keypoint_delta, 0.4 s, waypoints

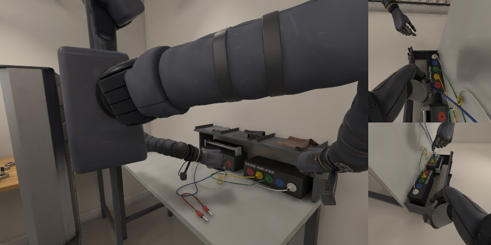R 420 263 514, 68 62 41, -51 0 86, 12, tips 14 28 124, 15 66 125, 7 43 74, -10 40 66, -22 39 60. L 168 332 745, 54 60 58, -81 21 55, 2, tips 16 -36 124, 15 -59 126, 7 -45 63, -10 -43 56, -22 -42 51. Base. Camera 432, 0 15 99, 100 2 0

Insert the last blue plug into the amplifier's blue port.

R500500500502500496498500504t500500500i500500500m500501500r500500499l500500500 L612512460542498459530497458t501487496i502513496m500500500r500501500l501501501 B500500500
